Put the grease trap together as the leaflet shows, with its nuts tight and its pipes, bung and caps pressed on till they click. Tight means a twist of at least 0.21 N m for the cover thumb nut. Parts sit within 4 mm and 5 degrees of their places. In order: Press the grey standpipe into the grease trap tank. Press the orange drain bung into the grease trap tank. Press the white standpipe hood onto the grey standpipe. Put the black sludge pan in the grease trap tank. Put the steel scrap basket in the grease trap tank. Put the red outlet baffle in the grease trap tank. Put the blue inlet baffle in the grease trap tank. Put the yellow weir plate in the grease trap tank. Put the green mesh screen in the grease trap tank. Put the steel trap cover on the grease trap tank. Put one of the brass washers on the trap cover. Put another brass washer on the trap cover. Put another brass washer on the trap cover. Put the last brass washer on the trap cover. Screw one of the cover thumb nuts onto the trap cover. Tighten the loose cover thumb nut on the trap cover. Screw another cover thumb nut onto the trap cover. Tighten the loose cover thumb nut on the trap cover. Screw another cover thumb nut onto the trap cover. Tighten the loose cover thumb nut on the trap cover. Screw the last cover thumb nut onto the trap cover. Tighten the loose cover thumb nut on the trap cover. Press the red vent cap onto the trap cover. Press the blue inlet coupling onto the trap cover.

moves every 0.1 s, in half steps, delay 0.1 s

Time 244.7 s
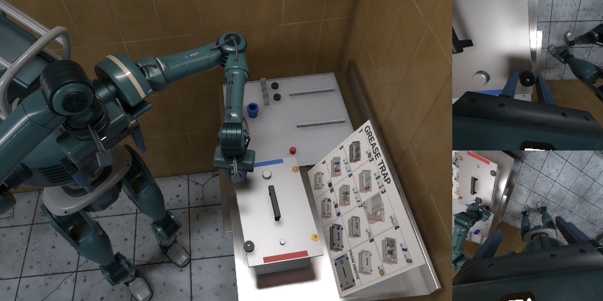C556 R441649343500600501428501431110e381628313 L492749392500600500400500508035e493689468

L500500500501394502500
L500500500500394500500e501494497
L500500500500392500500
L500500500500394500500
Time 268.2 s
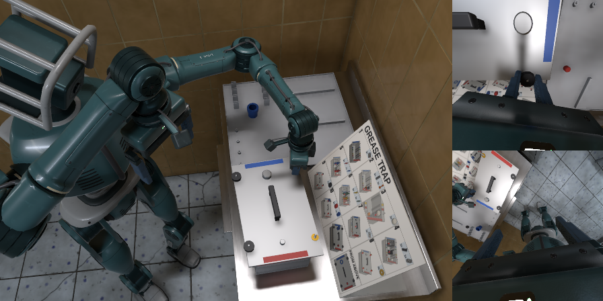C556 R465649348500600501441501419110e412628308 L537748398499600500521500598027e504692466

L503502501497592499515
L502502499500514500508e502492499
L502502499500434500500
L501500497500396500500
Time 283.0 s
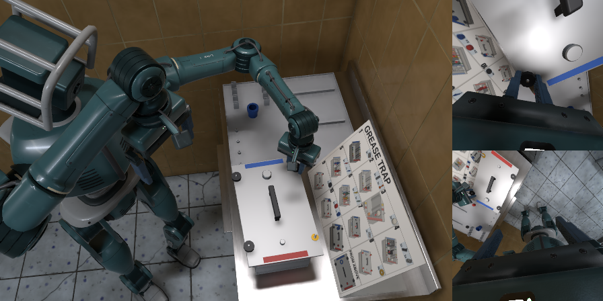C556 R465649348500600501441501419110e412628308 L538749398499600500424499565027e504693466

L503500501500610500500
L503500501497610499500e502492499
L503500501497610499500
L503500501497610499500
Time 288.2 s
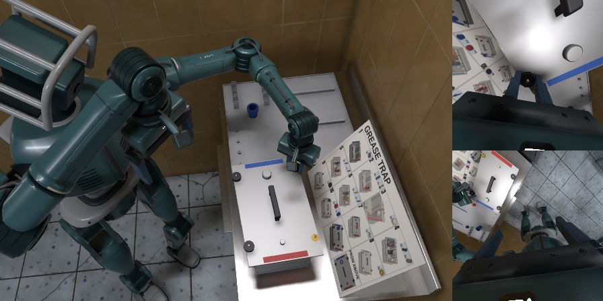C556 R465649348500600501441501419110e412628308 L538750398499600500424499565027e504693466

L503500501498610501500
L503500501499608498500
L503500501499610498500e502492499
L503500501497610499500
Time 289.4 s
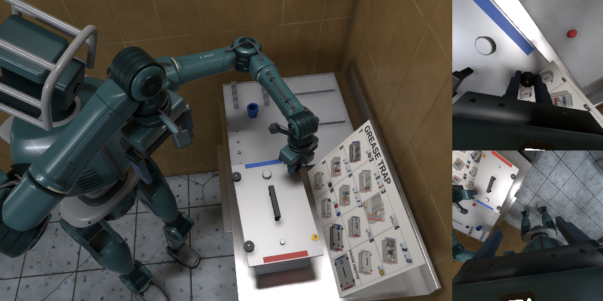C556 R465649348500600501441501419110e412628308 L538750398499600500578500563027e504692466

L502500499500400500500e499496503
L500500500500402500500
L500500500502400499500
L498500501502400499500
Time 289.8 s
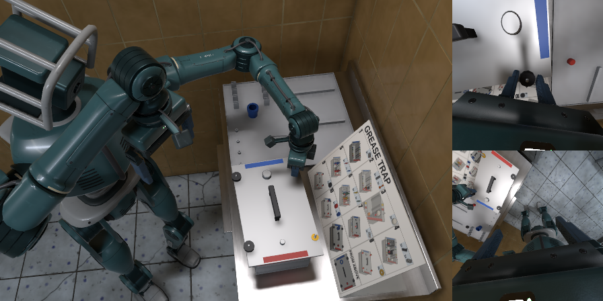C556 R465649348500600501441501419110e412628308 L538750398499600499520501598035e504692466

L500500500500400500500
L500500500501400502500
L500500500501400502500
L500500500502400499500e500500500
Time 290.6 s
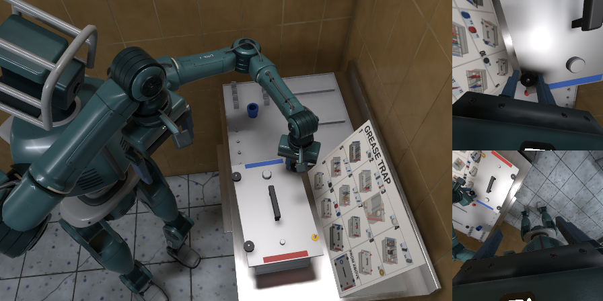C556 R465649348500600501441501419110e412628308 L538750398500600500403500523035e504694466

L499500498501400502500
L500500500502400499500
L500500500502400499500
L500500500500400500500
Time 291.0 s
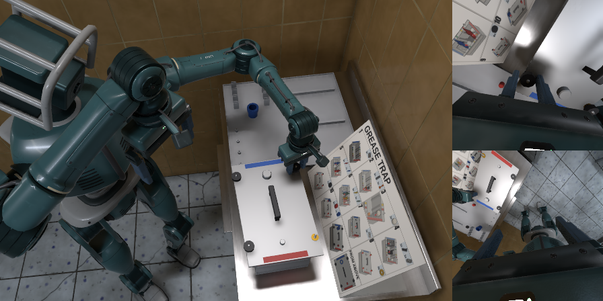C556 R465649348500600501441501419110e412628308 L538750398500600500413500451035e504694466

L500500500500400500500e500500500
L500500500500400500500
L500500500500400500500
L499500503501414502465
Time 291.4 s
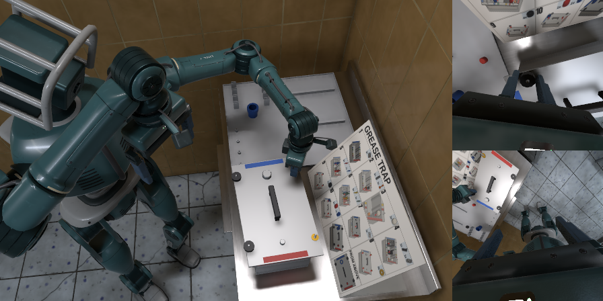C556 R465649348500600501441501419110e412628308 L538750398500600500462500407035e504695466

L500500500501480502500
L502500499500552500500e502492499
L500500500499586498500
L500500500499592498500
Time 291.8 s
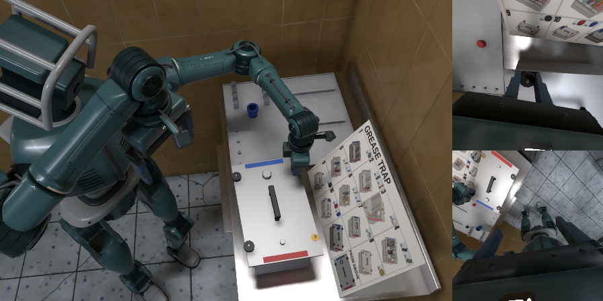C556 R465649348500600501441501419110e412628308 L538750398499600500487500401027e504695466

L500500500498594501500
L501500502498592501500
L501500502498590501500
L501500502498592501500
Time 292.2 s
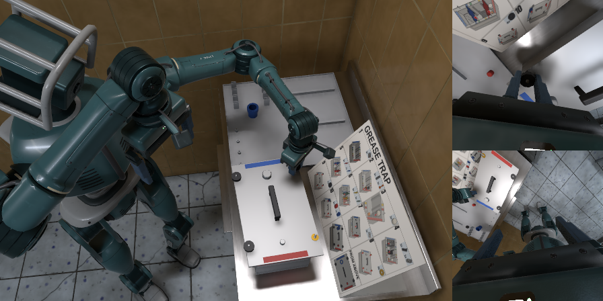C556 R465649348500600501441501419110e412628308 L538750398499600500427500432027e504694466

L501500502498592501500
L501500502498590501500e501492502
L501500502498590501500
L501500502498590501500
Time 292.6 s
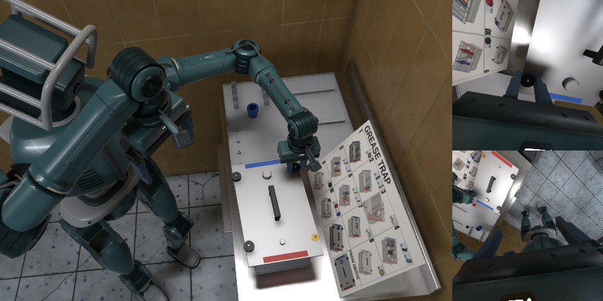C556 R465649348500600501441501419110e412628308 L538750398500600501401500486027e504694466

L501500502498574501500
L501500502498562501500
L501500502499556503500
L501500502499554503500
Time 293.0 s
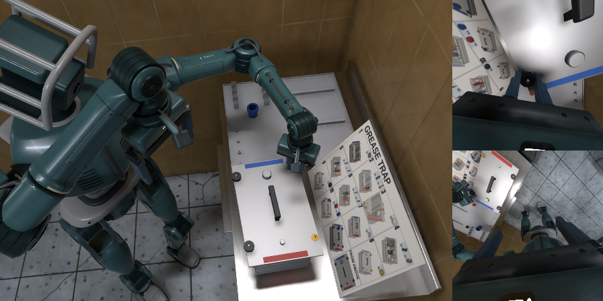C556 R465649348500600501441501419110e412628308 L538750398500600500414500551027e504693466

L501500502498554501500
L501500502498554501500
L503500501498556501500e502492499
L503500501498556501500
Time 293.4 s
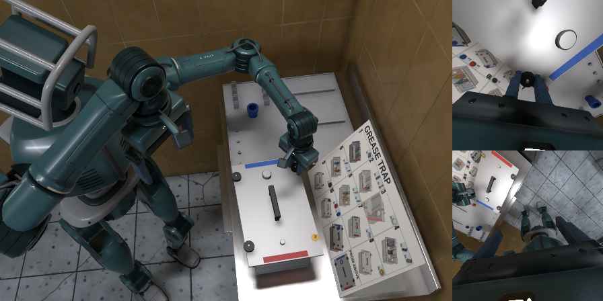C556 R465649348500600501441501419110e412628308 L538750398500600500442500581027e504693466

L503500501498554501500
L503500501500554500500
L503500501500556500500
L503500501500554500500
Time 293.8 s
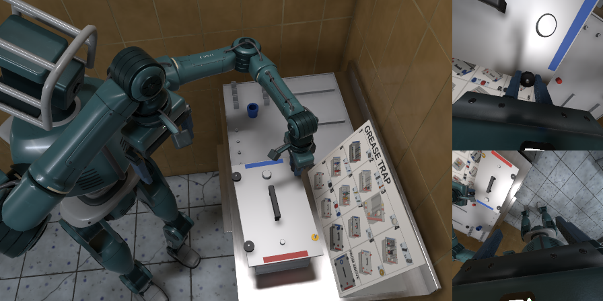C556 R465649348500600501441501419110e412628308 L538750398500600500480500598027e504692466

L503500501500540500500
L500500500500496500500
hold
hold
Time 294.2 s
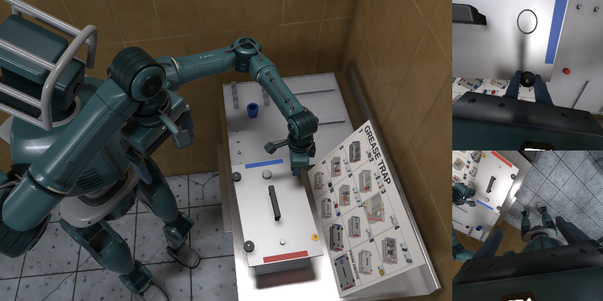C556 R465649348500600501441501419110e412628308 L538750398500600500501500600027e504693466

hold
hold
L500500500500496500515
hold
L500500500500498500500
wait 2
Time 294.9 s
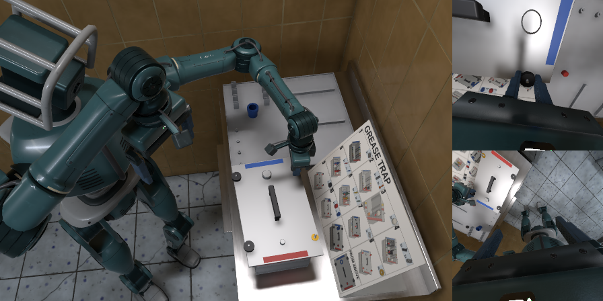C556 R465649348500600501441501419110e412628308 L538750398500600500498500600027e504693466

hold
hold
L500488500
L500474500
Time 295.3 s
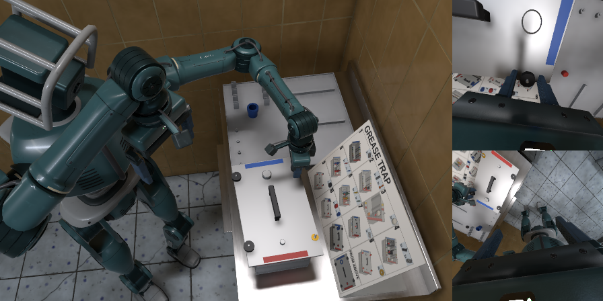C556 R465649348500600501441501419110e412628308 L538750398500600500498500600042e504693466

L500460504500496500500
L500450513500490500500
L499464525500480500500
L500488536500472500504
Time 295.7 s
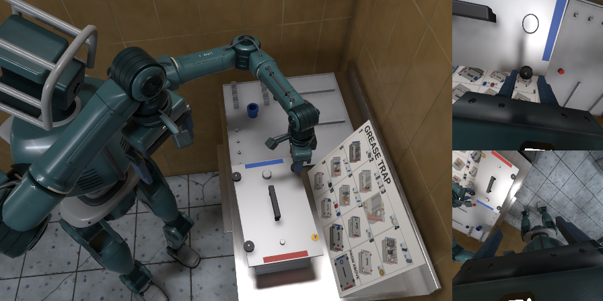C556 R465649348500600501441501419110e412628308 L538742400500600500494500600042e504690467

L501502545500466500500
L500504547500464500497
L500508547500464500500
L501510546500464500500
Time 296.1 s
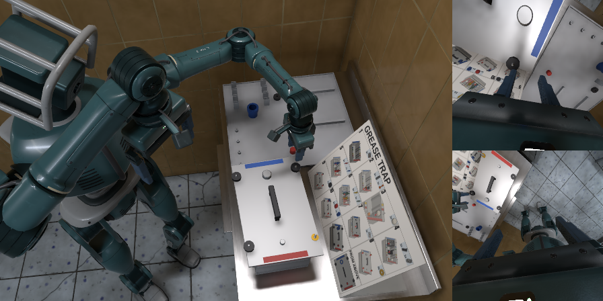C556 R465649348500600501441501419110e412628308 L538740407500600500473500596046e500689474

L501512546501462502500
L501514546501462502500
L501516549500464500500
L501518549500464500500
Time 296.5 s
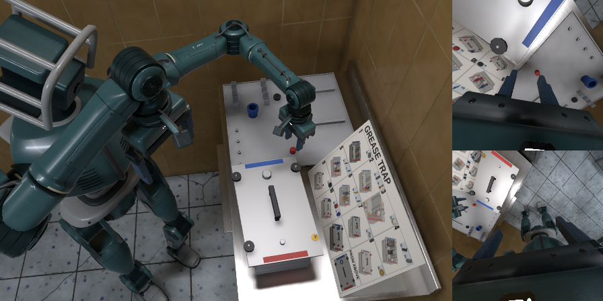C556 R465649348500600501441501419110e412628308 L538743419499600500444500583043e495687481

L501518546500464500500
L501518546502464499500
L500518547502462499500
L500518547500462500500
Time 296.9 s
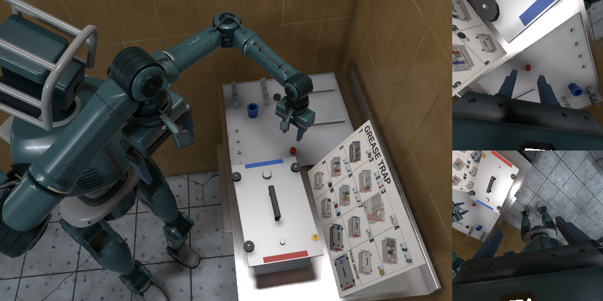C556 R465649348500600501441501419110e412628308 L539747430500600500423500564043e490685487

L501518546500464500500
L501518546500464500500
L501518549500462500500
L501518549500464500500
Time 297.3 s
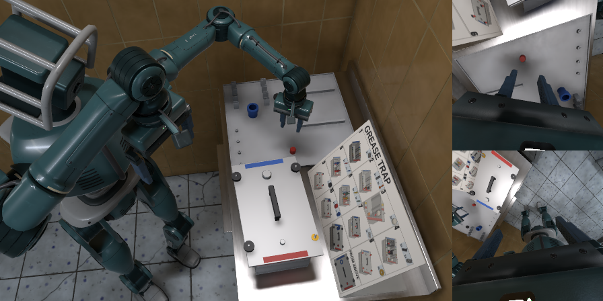C556 R465649348500600501441501419110e412628308 L539751440500600500408500540043e485682492

L501518546500464500500
L501516546500464500500
L500518547500464500500
L500518547500464500500
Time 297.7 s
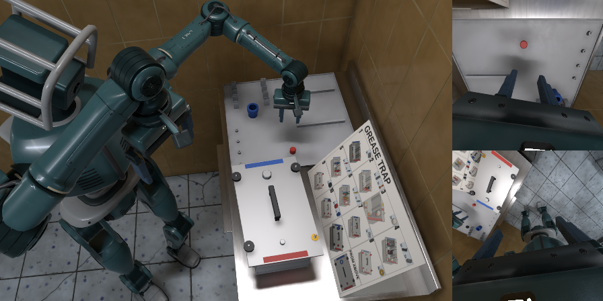C556 R465649348500600501441501419110e412628308 L539755451500600500401500513043e481680495

L502518548502462499500
L501518546502462499500
L500518547500464500500
L501518549500464500500
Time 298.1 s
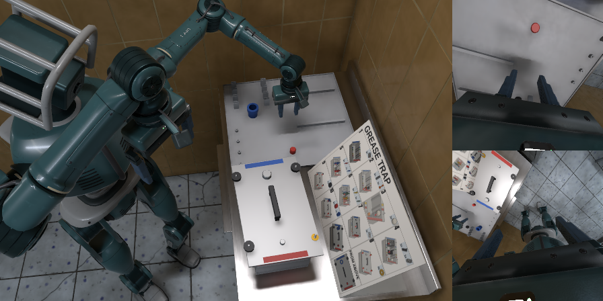C556 R465649348500600501441501419110e412628308 L539759461500600500401500484043e478678497

L501518546500464500500
L501516546500464500500e490502507
L501516546500464500500
L501516546499464498500
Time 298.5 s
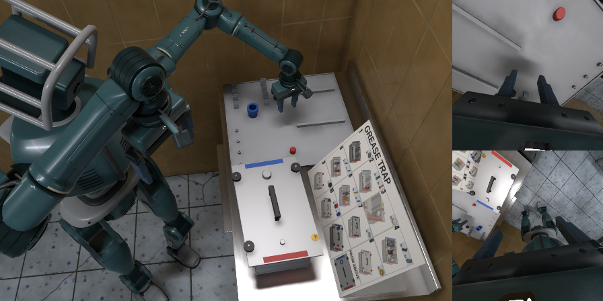C556 R465649348500600501441501419110e412628308 L539763470500600500408500461043e476677499

L501518549500462500500
L500518547500462500500
L501518546500464500500
L500518547502464499500
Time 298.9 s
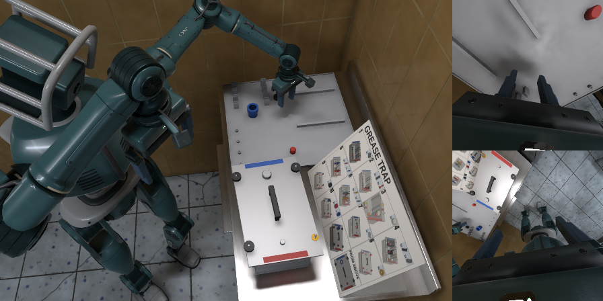C556 R465649348500600501441501419110e412628308 L539767482500600500425500433043e475676499

L500518547500464500500
L502518548500464500500
L501516542500468500500
L501512533500472500500
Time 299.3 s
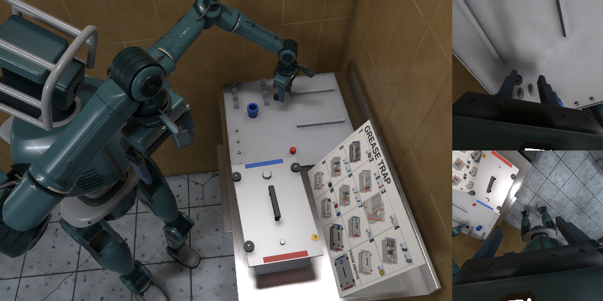C556 R465649348500600501441501419110e412628308 L540771493500600500447500415043e475677499

L501508524502480499500
L501506515502488499500
L500504509500494500500
L500502504
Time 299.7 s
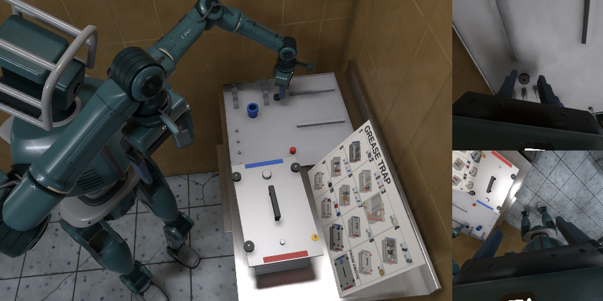C556 R465649348500600501441501419110e412628308 L540773498500600500461500408043e476677499

hold
hold
hold
L490508503
L481520507
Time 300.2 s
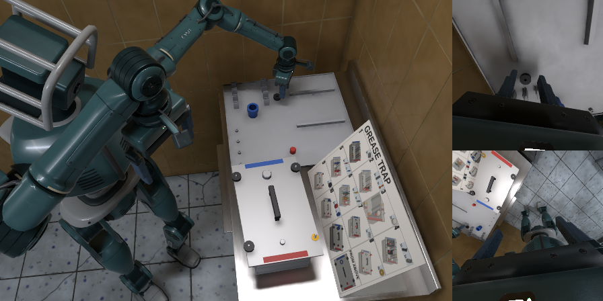C556 R465649348500600501441501419110e412628308 L540774499500600500462500408043e476677498

L475530513
L473538514
L481534507
L492524502
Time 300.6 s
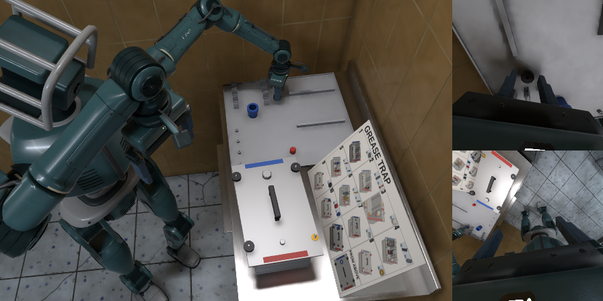C556 R465649348500600501441501419110e412628308 L535780501500600500462500408043e476677499

L498514501
L500506500
L500502500
L500500500500498500460
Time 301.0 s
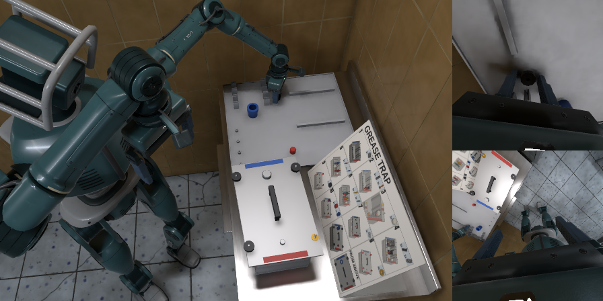C556 R465649348500600501441501419110e412628308 L534784501500600500462500408043e477678498

L500500500500498500460
L500500500500500500460
hold
hold
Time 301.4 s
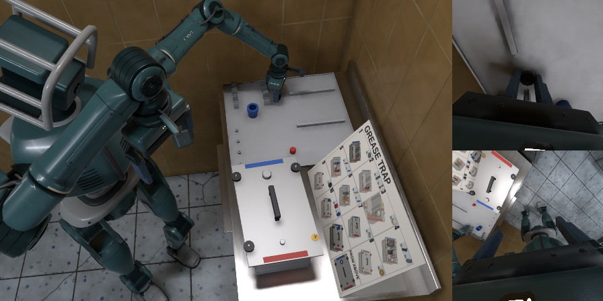C556 R465649348500600501441501419110e412628308 L534784502500600500462500407029e477678498

hold
L500498500
L500486500
L500470500
L501444493500498500500
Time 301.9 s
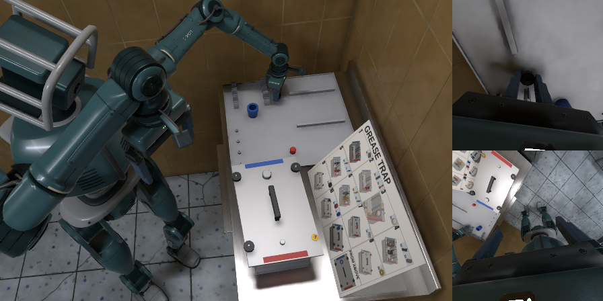C556 R466649348500600501441501419110e412628308 L534781502500600500462500407028e476678498

L501428479500494500500
L504434451500486500500
L504454421500478500500
L508464406499474503500e498502501
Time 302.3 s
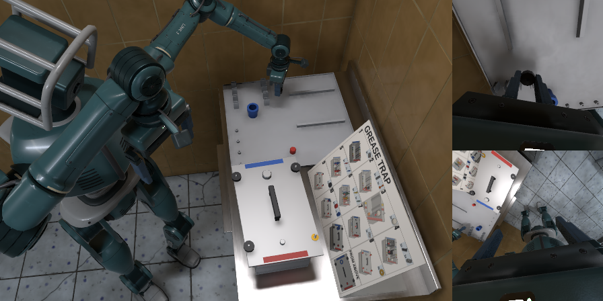C556 R465649348500600501441501419110e412628308 L534768494501600500470500405028e471672501

L508468402499472503500
L510468398500470500500
L509470399500470500500
L509468399498470501500
